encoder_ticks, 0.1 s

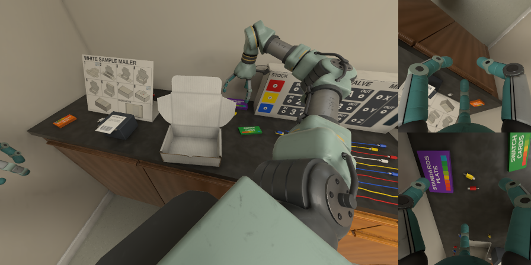R joints 127 80 -115 80 -130 120 41, 417 -616 145, 8 -5 -100, -12 99 -6, 129, tips 0 -73 147, 63 36 147, -63 36 147. L joints 101 41 -88 86 -113 109 112, 562 214 148, 6 -18 -98, -18 96 -19, 50, tips 0 33 146, 29 -16 147, -28 -17 146. Torso joints 405. Base. Head -41 46. Camera 86 -55 486, 52 -46 -72, -66 -75 0
3494,2953,738,2958,573,3419,2514,129,0,-73,147,63,36,147,-63,36,147,3194,2513,1048,3021,767,3288,3318,50,0,33,146,29,-16,147,-28,-17,146,405,0,0,2048,1578,2569

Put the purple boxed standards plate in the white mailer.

3362,2882,745,2794,665,3287,2491,132,0,-74,147,64,37,147,-64,37,147,3194,2514,1049,3023,768,3288,3319,50,0,33,146,29,-16,147,-28,-17,146,405,0,0,2048,1579,2569
